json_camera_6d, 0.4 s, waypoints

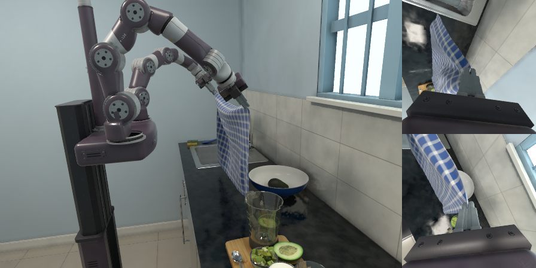R 169 -116 951, 58 55 60, 80 -52 -30, 2. L 85 -261 1553, 64 77 -1, 76 -63 16, 2. Camera 1513, -6 -97 -24
{"right": {"position": [0.169, -0.116, 0.951], "rotation": [-0.151, -0.653, 0.742, 0.797, -0.525, -0.299], "gripper": 0.002}, "left": {"position": [0.085, -0.261, 1.553], "rotation": [-0.113, 0.109, 0.988, 0.759, -0.632, 0.157], "gripper": 0.002}}

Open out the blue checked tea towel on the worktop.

{"right": {"position": [0.178, -0.111, 0.954], "rotation": [-0.150, -0.653, 0.742, 0.796, -0.525, -0.301], "gripper": 0.000}, "left": {"position": [0.094, -0.256, 1.556], "rotation": [-0.113, 0.107, 0.988, 0.751, -0.641, 0.155], "gripper": 0.000}}
